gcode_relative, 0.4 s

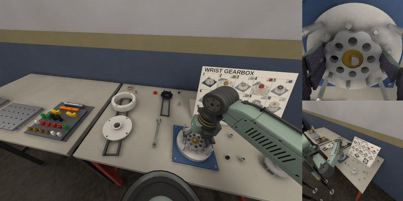R 493 -132 46, 1 -1 -100, -4 100 -1, 84. Base. Head 12 42. Camera 238 17 487, 73 15 -67, 21 -98 0

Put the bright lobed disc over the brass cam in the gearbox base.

G91 G1 X-0.6 Y0.4 Z-2.2 A0.0 B0.0 C0.0 S72.4
